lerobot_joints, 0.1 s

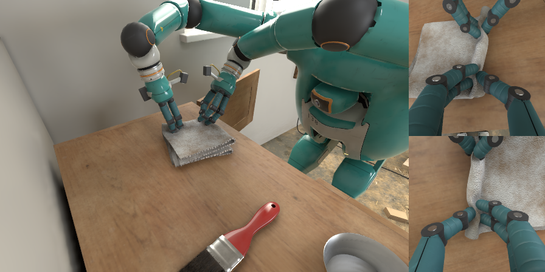R joints 122 73 -89 87 -64 88 138, 534 -240 836, -22 13 -97, 17 98 9, 0, tips 0 -9 145, 12 7 147, -12 9 146. L joints 145 0 -94 84 -108 87 14, 442 -223 837, 67 5 -74, -15 -97 -20, 0, tips 0 7 145, 12 -6 147, -12 -12 146. Torso joints 327. Camera 772 231 1163, -48 -66 -57, -81 59 0
{"right_j1.pos": 122.2, "right_j2.pos": 72.7, "right_j3.pos": -89.1, "right_j4.pos": 87.4, "right_j5.pos": -63.7, "right_j6.pos": 88.5, "right_j7.pos": 138.3, "right_grip.pos": 0, "right_thumb_x.pos": 0.0, "right_thumb_y.pos": -9.4, "right_thumb_z.pos": 145.2, "right_index_x.pos": 11.5, "right_index_y.pos": 6.6, "right_index_z.pos": 147.0, "right_middle_x.pos": -11.5, "right_middle_y.pos": 9.5, "right_middle_z.pos": 146.4, "left_j1.pos": 144.8, "left_j2.pos": -0.4, "left_j3.pos": -94.0, "left_j4.pos": 83.6, "left_j5.pos": -108.3, "left_j6.pos": 87.4, "left_j7.pos": 13.9, "left_grip.pos": 0, "left_thumb_x.pos": 0.0, "left_thumb_y.pos": 7.0, "left_thumb_z.pos": 145.1, "left_index_x.pos": 11.5, "left_index_y.pos": -6.0, "left_index_z.pos": 146.8, "left_middle_x.pos": -11.5, "left_middle_y.pos": -12.5, "left_middle_z.pos": 145.5, "t1.pos": 327.4}

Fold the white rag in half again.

{"right_j1.pos": 121.7, "right_j2.pos": 73.2, "right_j3.pos": -89.3, "right_j4.pos": 87.3, "right_j5.pos": -64.2, "right_j6.pos": 88.7, "right_j7.pos": 137.6, "right_grip.pos": 0, "right_thumb_x.pos": 0.0, "right_thumb_y.pos": 15.5, "right_thumb_z.pos": 130.9, "right_index_x.pos": 11.5, "right_index_y.pos": -13.1, "right_index_z.pos": 136.5, "right_middle_x.pos": -11.5, "right_middle_y.pos": -9.0, "right_middle_z.pos": 137.5, "left_j1.pos": 144.6, "left_j2.pos": -1.7, "left_j3.pos": -94.2, "left_j4.pos": 81.9, "left_j5.pos": -108.6, "left_j6.pos": 87.0, "left_j7.pos": 13.6, "left_grip.pos": 0, "left_thumb_x.pos": 0.0, "left_thumb_y.pos": -16.5, "left_thumb_z.pos": 130.3, "left_index_x.pos": 11.5, "left_index_y.pos": 14.6, "left_index_z.pos": 136.2, "left_middle_x.pos": -11.5, "left_middle_y.pos": 4.4, "left_middle_z.pos": 138.0, "t1.pos": 327.4}
